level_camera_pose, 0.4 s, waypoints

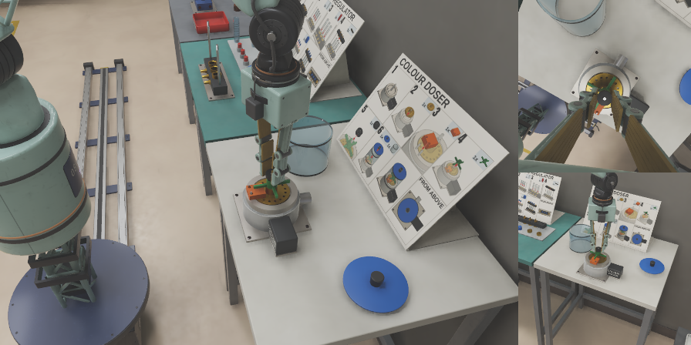R 35 643 705, 0 100 0, 62 0 -78, 28. Base. Camera 786, 1 68 73, 100 -1 0
R509661426500600500562500422028 B500500500

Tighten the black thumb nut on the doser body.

R509661426500600500556500417000
